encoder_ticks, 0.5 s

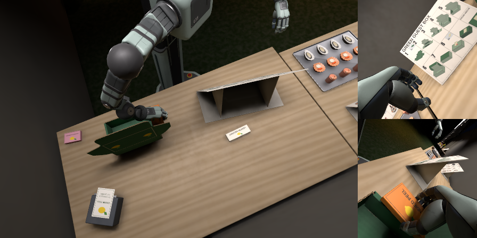R joints 141 47 -74 120 -59 -28 -121, 190 -431 895, 1 0 -100, 56 83 1, 49, tips 13 6 105, 18 68 105, 3 68 105, -10 68 102. L joints 128 97 48 131 39 -3 -100, 402 257 975, 18 -18 -97, -68 69 -26, 31, tips 12 -18 104, 18 -61 105, 3 -61 105, -11 -61 102. Torso joints 758. Base. Camera 516 -605 1732, -26 25 -93, 80 60 -6
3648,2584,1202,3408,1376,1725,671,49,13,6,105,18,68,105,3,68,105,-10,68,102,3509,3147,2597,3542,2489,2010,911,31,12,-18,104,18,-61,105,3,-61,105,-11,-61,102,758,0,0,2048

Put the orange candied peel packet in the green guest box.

3693,2715,1120,3171,1305,1594,733,35,14,29,101,18,55,103,3,60,104,-10,65,101,3508,3146,2597,3541,2488,2009,911,31,12,-18,104,18,-61,105,3,-61,105,-11,-61,102,758,0,0,2048
